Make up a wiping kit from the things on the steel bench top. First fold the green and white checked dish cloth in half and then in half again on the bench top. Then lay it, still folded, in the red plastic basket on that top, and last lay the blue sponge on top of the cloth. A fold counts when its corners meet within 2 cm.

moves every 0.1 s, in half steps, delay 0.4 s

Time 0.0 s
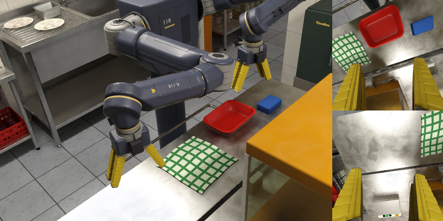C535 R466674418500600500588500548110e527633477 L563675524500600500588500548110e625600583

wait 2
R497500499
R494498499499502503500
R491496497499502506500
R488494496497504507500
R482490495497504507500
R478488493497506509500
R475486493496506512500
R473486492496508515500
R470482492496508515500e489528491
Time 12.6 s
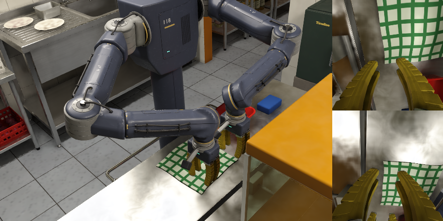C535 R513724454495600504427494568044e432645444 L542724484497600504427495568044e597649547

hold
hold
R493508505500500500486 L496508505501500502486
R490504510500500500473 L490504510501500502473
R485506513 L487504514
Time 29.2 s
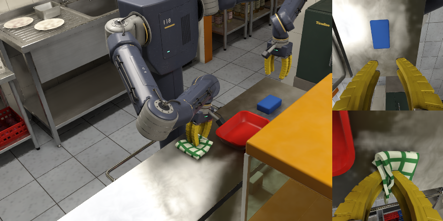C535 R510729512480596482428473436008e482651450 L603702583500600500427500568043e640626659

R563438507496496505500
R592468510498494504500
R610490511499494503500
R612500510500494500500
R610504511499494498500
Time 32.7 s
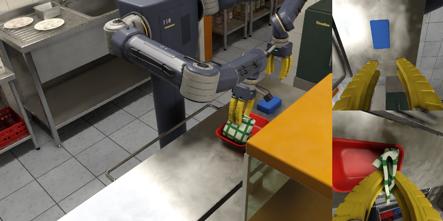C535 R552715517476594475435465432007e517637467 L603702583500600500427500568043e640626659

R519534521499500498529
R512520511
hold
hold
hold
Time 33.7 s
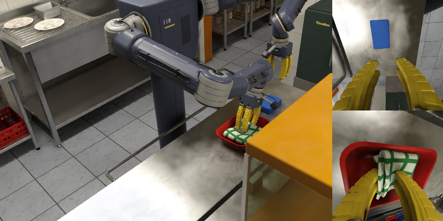C535 R560728526477594474435465432037e525646476 L603702583500600500427500568043e640626659

R507466510500500500503 L481520469500502500522
R515434519500500500506e513462508 L464540437500506500540
R521418520 L454548423500508500540
R513420515503500501507 L458544429499506498540
R493428493503500498500 L472528456497504499535
R471444464507500495500 L489510481
R452454445510500493500
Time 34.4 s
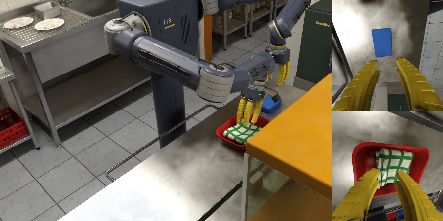C535 R563718529477594475435466432044e527639477 L597708573500600501430499571053e643630644

R437474429512500492500 L500500500503500498500
R431482421510502490500
R430482424510502490500
R433484425512500492500
R433484425510500493500
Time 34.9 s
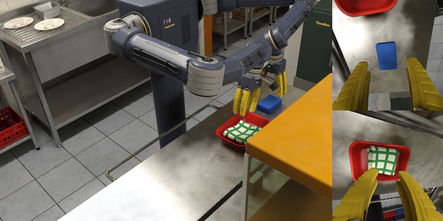C535 R555704519482596480434474430046e513631464 L594712567500600500431500572089e643633636

R432482426509500492500
R432482426509500492500
R432482423510500490500
R433482425512500492500
R433482425512500492500
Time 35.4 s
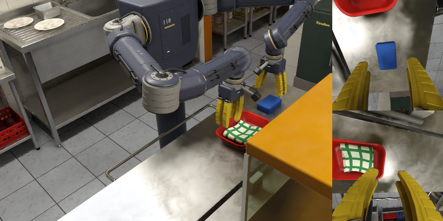C535 R539700501490599489432485428046e487629450 L594712567500600500431500572089e643633636

R437484429509500492500
R459490455
R484496484
hold
hold
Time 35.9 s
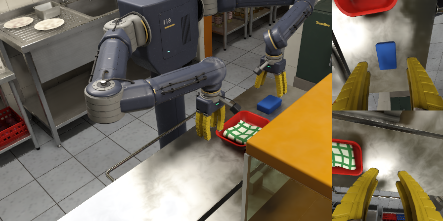C535 R519695480500600499431499427046e443628442 L594712567500600500431500572089e643633636

L499544498
L501586497
L500596500
L500576500
L498544501
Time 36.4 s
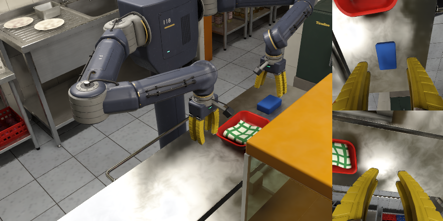C535 R517694478500600499431500427046e439628442 L594712567500600500431500572089e643633635

L500516500
hold
L500498500500500500460
hold
hold
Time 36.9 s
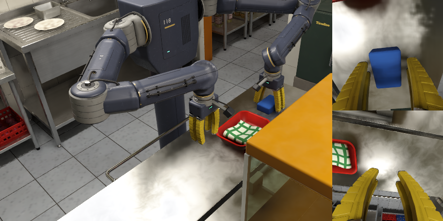C535 R517694478500600499431499427046e439628442 L594731567500600500431500572089e642645633

hold
hold
hold
hold
hold
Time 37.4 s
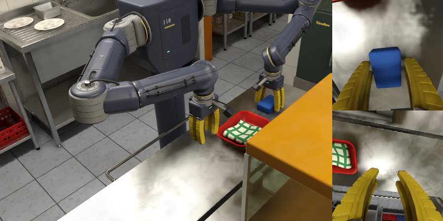C535 R517694478500600499431499427046e439628442 L594731567500600500431500572067e642645633

hold
L500500500500500500496
hold
hold
hold
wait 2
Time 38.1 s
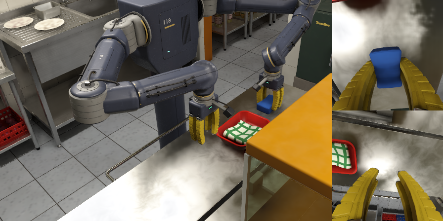C535 R517694478500600499431499427046e439628442 L594731567500600500431500572052e642645633

hold
L495462493
L490422485
L480406475
L472416466500498500500e500448454
L460442450
L449466433500498500500
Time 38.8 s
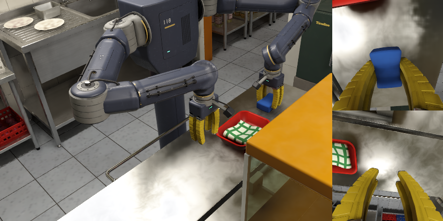C535 R517694478500600499431499427046e439628442 L593723566500600500431500572051e642640632

L440486424500498500500
L438496421500496500500
L438500421
L440500420
L439500423498498501500
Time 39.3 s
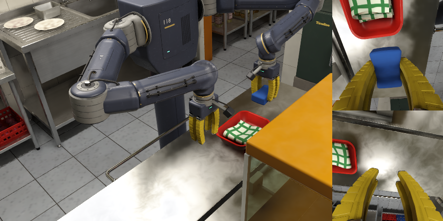C535 R517694478500600499431499427046e439628442 L582709552500600500430500571051e640633612

L439500423498496501500
L439500423
L443500428500498500500
L463500453
hold
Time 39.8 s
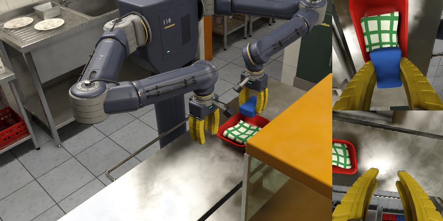C535 R517694478500600499431499427046e439628442 L565709531500600500427500569051e631636586

L500500500
hold
L500506500
L502536499498502501500
L502566499498504501500
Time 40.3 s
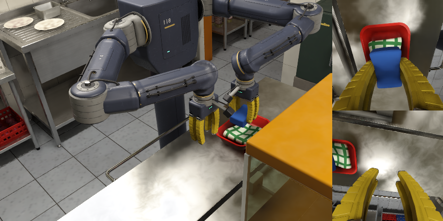C535 R517694478500600499431499427046e439628442 L558709522500600501427500568051e624637574

L502570499
L500552500500502500526
L500526500
L500510500499500498500
hold
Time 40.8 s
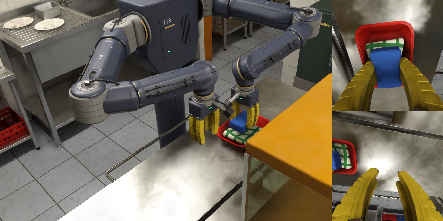C535 R517694478500600499431499427046e439628442 L558720521500600500428500569051e624644574

hold
hold
hold
hold
L500464500
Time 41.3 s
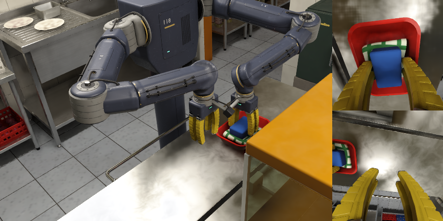C535 R517694478500600499431499427046e439628442 L558724521500600500428500570075e623646574

L500428500500500500509
L501410497
L500412500501500502523
L500412500
L500418500
L500450500502500499500
